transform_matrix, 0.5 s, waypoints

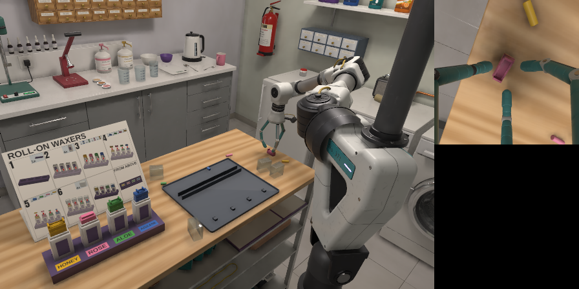R -72 -787 43, 0 0 -100, 87 49 0, 46, tips 0 -30 199, 25 15 199, -25 15 199. Base. Camera 395 517 811, -13 -86 -49, -99 11 6
matrix: -0.493 0.870 0.002 -0.072 0.870 0.493 -0.003 -0.787 -0.004 0.000 -1.000 0.043; gripper: 0.046; thumb: 0.000 -0.030 0.199; index: 0.025 0.015 0.199; middle: -0.025 0.015 0.199
base: 0.000 0.000 0.000

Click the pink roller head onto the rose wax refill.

matrix: -0.493 0.870 0.002 -0.073 0.870 0.493 -0.003 -0.788 -0.003 0.000 -1.000 0.009; thumb: 0.000 -0.029 0.199; middle: -0.025 0.014 0.200
